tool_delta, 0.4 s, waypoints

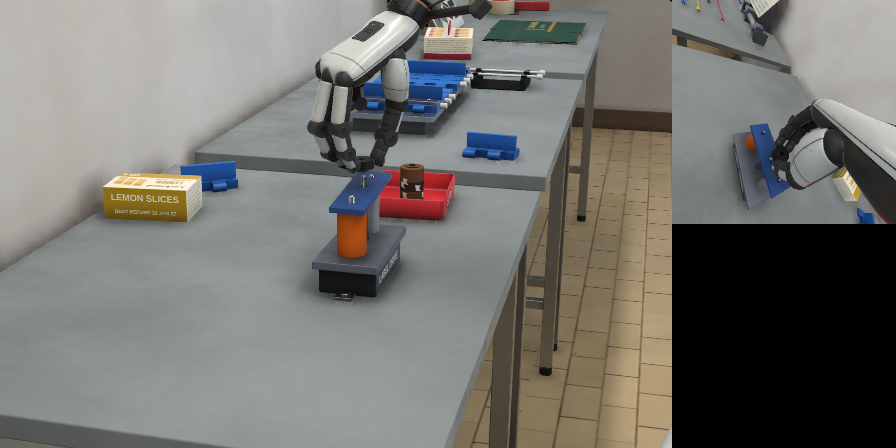R 38 382 1486, -1 100 0, -87 0 -49, 25, tips 21 46 176, 33 91 177, 8 92 177, -14 60 80, -31 59 73. Base. Camera 1404, 0 31 95, 100 0 0

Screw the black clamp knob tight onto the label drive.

R502498518500500500485t504533487i497483494m500483493r500500500l501500500 B500500500
